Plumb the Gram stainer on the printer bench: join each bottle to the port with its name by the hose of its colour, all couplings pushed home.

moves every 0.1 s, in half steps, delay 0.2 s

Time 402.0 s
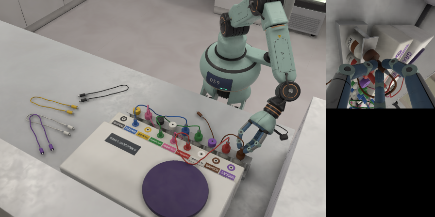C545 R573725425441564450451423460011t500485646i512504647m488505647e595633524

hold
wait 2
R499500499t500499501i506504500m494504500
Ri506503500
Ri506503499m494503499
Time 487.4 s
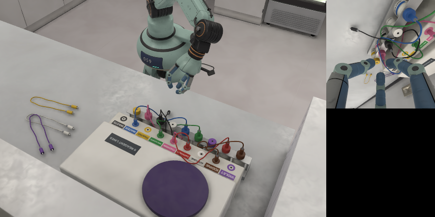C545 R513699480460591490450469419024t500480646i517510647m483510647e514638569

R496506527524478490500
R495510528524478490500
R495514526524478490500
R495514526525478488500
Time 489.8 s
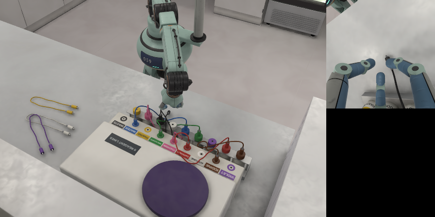C545 R507740498492588546515547413024t500480646i517510647m483510647e503664553

R497518503482524499500
R497522503482524499500
R499524501484520499500
R499520501490514499500
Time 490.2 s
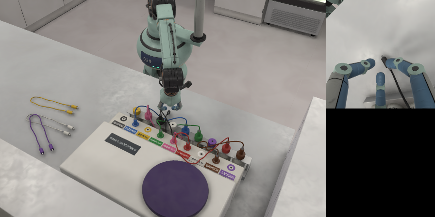C545 R507744499499593536501536407024t500480646i517510647m483510647e501656556

R500514500494508500500
hold
hold
hold
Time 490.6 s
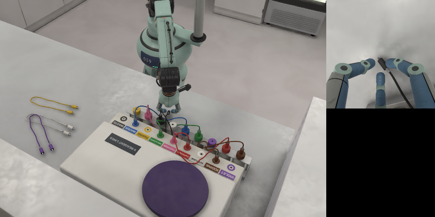C545 R507748498502595530492530405024t500480646i517510647m483510647e499652558

R500502500
R500504500500502500500
R499508501500504500500
R497510500500504500500
R499510499500504500500
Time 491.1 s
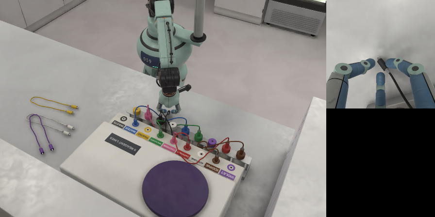C545 R507748498503595530491530405024t500480646i517510646m483510647e499652558

R500510500
R500510500
R500508500
hold
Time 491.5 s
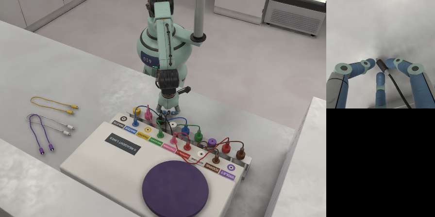C545 R507750498503595530489530405024t500480646i517510647m483510647e499653558

hold
R500502500
R500504500
hold
hold
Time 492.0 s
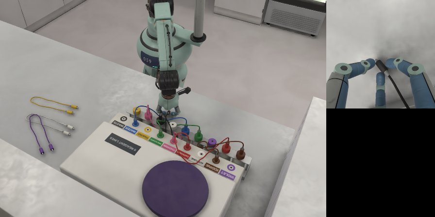C545 R507751498503595530489530405024t500480646i517510647m483510647e499653558

hold
Ri494497501m506497501
hold
hold
Ri493496499m507496499
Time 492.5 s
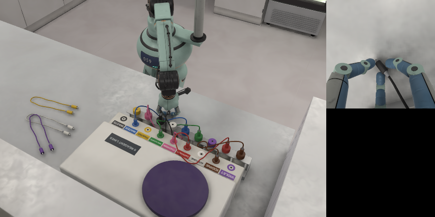C545 R507752498503595530489530405021t500480646i515509647m485509647e499653558

Ri493496499m507496499
hold
Ri491498498m509497498
Rm510498497
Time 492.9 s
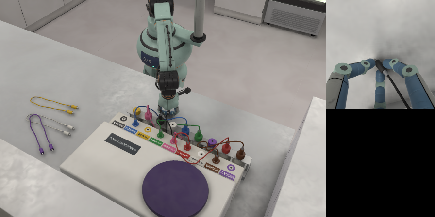C545 R507752498503595530489530405016t500480646i513505649m487506649e499653558

hold
Ri491499497
hold
hold
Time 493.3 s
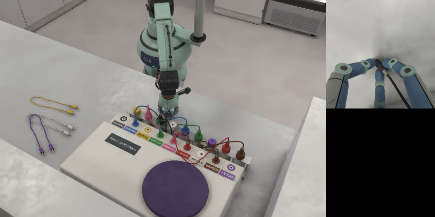C545 R507752498503595530489530405015t500480646i513505650m488505650e499653558

Rt500505500i490497495m510497495
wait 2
Ri490499496
Rt500502500
Rt500503500
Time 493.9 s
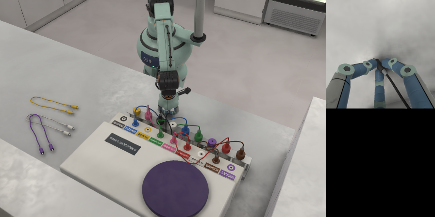C545 R507752498503595530489530405012t500484647i513504649m488504649e499653558

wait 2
Rt500500499
hold
Rt500500498
Rt500501498
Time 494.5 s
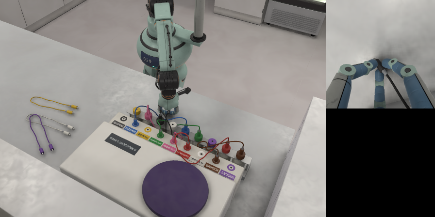C545 R507752498503595530489530405012t500484647i512504649m488504649e499653558

R499500501t500502498
R499496501
R500492500
R501484501497502500500
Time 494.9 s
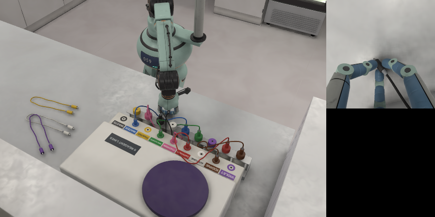C545 R507752499503595530489530405012t500485645i512504649m488504649e499653558

R501472501
R501450499494500500500
R501432499490500502500
R503426500489500503500
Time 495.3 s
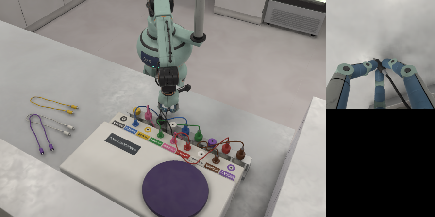C545 R507747499503596528488528405011t500485645i512504649m488504649e498650559

R501424501487500504500
R501422501486502506500
R500422503486504506500
R500424500483504506500
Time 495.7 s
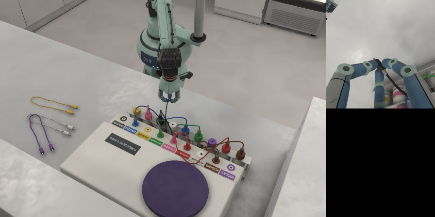C545 R507730498501598518487518402011t500485645i512504649m488504649e499639566

R500426500483504506500
R500426500483504506500
R497428500482504507500
R496426499480504506500
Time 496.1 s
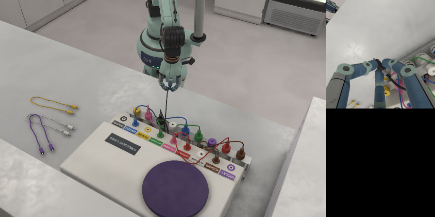C545 R507714498497600506484505401011t500485645i512504649m488504649e499628576

R496422499480506506500
R496424499482506505500
R494428497480506503500
R491430494479506505500
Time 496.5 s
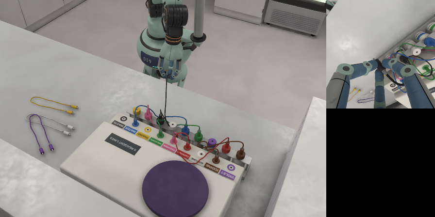C545 R506697497492599491480489403011t500485645i512504649m488504649e499620587

R491430494479508505500
R487428493477510503500
R480430492476512505500
R470434488476514505500
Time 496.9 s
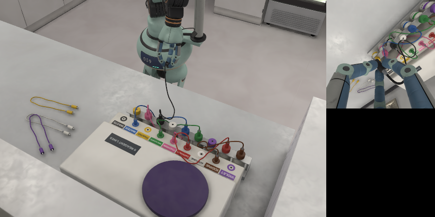C545 R504681496489596476475473407011t500485645i512504649m488504649e498614596

R462438482476516505500
R450452480477520506500
R440466478479522507500
R435478478482522507500
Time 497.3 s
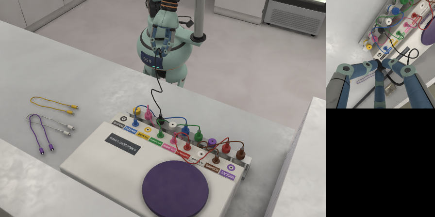C545 R497667492482590460466457416011t500485645i512504649m488504649e496610603

R435486478482522507500
R433496474482522507500
R434504470485522507500
R436514463487520507500
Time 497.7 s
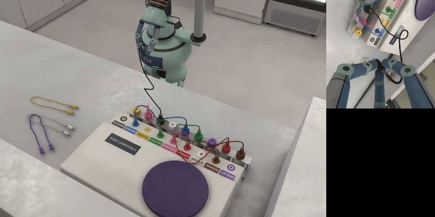C545 R482662487470583452456444430011t500485645i512504649m488504649e495610604

R441524460487518507500
R451536461487516507500
R461546462490514507500
R468556464494510506500
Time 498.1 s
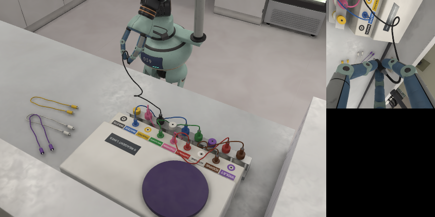C545 R468666479459576450449435443011t500485645i512504649m488504649e493613598

R477562464496508504500
R485564466496506504500
R494566472
R502568477
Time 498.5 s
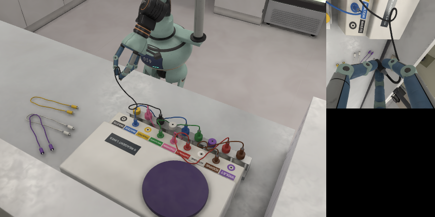C545 R462678471453573450447431450011t500485645i512504649m488504649e492618589

R505572480501500501500
R505570486504500501500
R504564493507500501500
R501546496506500500500
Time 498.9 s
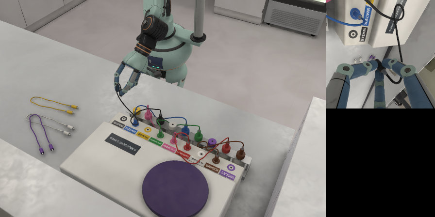C545 R462694466451572451448431450011t500485645i512504649m488504649e492624581

R499528499506500500500
R500514500
R500504500
hold
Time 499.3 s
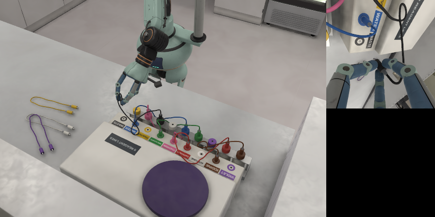C545 R462703465451574455448433447011t500485645i512504649m488504649e492628576

hold
R499508501
R499518501
R497528503
R496536504
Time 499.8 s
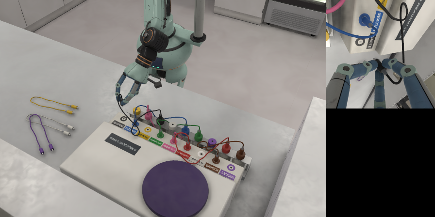C545 R462704465451574455448433447011t500485645i512504649m488504649e492629576

R497540503499500501500
R499538499
R503536500
R504534499
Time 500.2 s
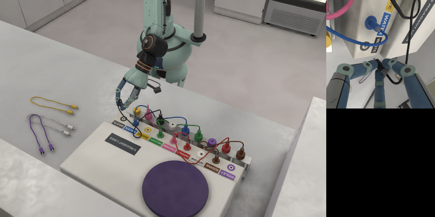C545 R461711466451574454448433447011t500485645i512504649m488504649e492630574

R504526499
R503516500
R500506500
R500502500
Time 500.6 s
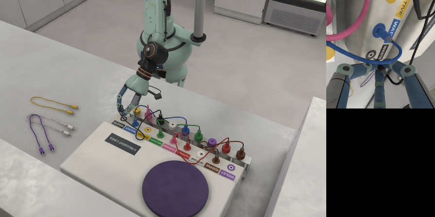C545 R462718465451574454448433447011t500485645i512504649m488504649e492633572

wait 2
R500502500
R501504499
R501506499499500501500
R500504500
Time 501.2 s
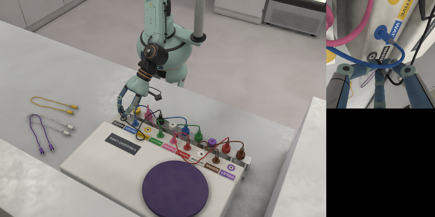C545 R462719465451574454448433447011t500485645i512504649m488504649e492633572

R500504500
R500502500
R500502500
R500502500
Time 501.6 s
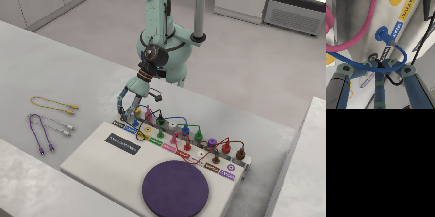C545 R462720465450573454449432448011t500485645i512504649m488504649e492634571

R500504500
R501504501
R501504501
R500504500
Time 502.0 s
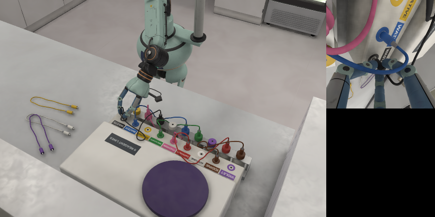C545 R462721465450573454449432448011t500485645i512504649m488504649e492634571

R499506499
hold
R500504500
R500506500
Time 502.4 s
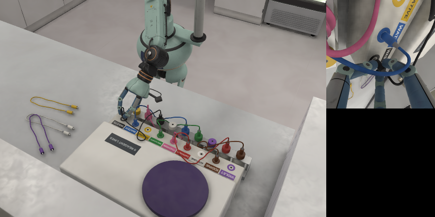C545 R462721465450573453449432448011t500485645i512505649m488505649e492634571

hold
R499506499
R499508499
hold
